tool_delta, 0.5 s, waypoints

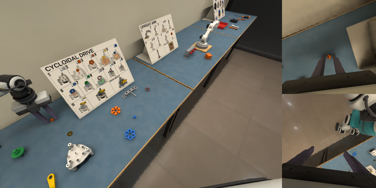R 338 154 147, 0 100 0, -99 0 -15, 128. L -481 558 322, 0 100 0, 82 0 57, 31. Base. Head -9 48. Camera 574, 0 74 67, 100 0 0

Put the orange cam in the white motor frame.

R500500500 L500500503500500500496 B500500500 E499500
